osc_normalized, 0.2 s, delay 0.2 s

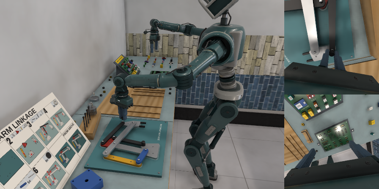R 537 -266 240, 0 0 -100, 0 -100 0, 110. L 465 528 62, 0 1 -100, 95 -32 0, 17. Base. Camera 23 1425 652, 31 -85 -42, -94 -34 -1

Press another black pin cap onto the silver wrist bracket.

[0.000, 0.000, 0.000, 0.000, 0.000, 0.000, -1.00, 0.008, -0.002, -0.050, 0.000, 0.000, 0.000, 0.84, 0.000, 0.000, 0.000]
